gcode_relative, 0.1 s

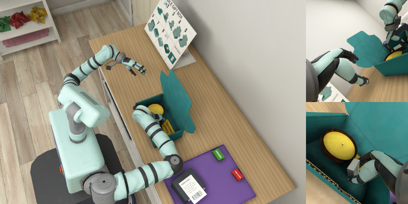R 450 60 888, -7 -1 -100, 100 0 -7, 35, tips 12 14 105, 17 62 105, 3 62 105. L 465 328 1013, 41 -49 -77, -49 59 -64, 60, tips 12 -3 104, 18 -76 105, 3 -76 105. Base. Camera 142 -561 2202, 23 49 -84, 91 -41 1

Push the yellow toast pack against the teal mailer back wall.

T1 G91 G1 X-0.9 Y0.3 Z-8.7 A0.0 B0.0 C0.0 S20.4
T1 M100 (thumb) -0.6 -3.1 0.2
T1 M100 (index) 0.2 2.2 0.5
T1 M100 (middle) -0.3 2.2 1.0
T2 G91 G1 X0.0 Y0.0 Z0.0 A0.0 B0.0 C0.0 S60.1
